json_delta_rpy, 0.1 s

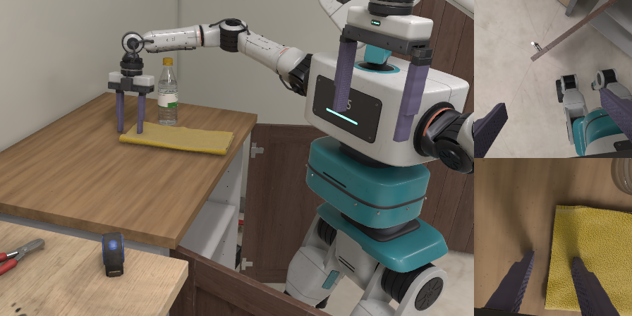R 421 -613 920, 10 11 -99, -74 67 0, 52. L 299 214 1231, 0 0 -100, 0 -100 0, 128. Camera 872 730 1492, -48 -76 -43, -86 51 6

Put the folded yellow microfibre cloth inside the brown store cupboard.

{"right": {"position": {"x": -1.1, "y": 1.0, "z": -0.8}, "rotation": {"roll": -0.2, "pitch": -0.1, "yaw": 0.0}, "grip": 0.25}}
